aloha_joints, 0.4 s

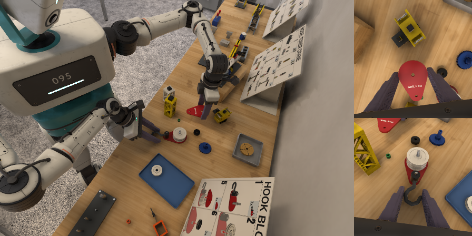R joints 82 -7 -105 113 41 -67 76, 297 207 19, 33 51 -80, 84 -54 0, 42. L joints 66 94 -67 120 91 -88 84, 329 433 69, 0 0 -100, 84 -54 0, 69. Torso joints 264. Base. Camera 617 3 725, -40 39 -83, 61 79 8
[1.153, 1.632, -1.173, 2.096, 1.585, -1.540, 1.468, 0.54, 1.435, -0.120, -1.838, 1.969, 0.708, -1.162, 1.320, 0.33, 0.264, 0.000, 0.000, 0.000]

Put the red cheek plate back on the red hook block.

[1.169, 1.552, -1.136, 2.150, 1.587, -1.600, 1.595, 0.49, 1.435, -0.120, -1.838, 1.970, 0.707, -1.164, 1.321, 0.27, 0.264, 0.000, 0.000, 0.000]
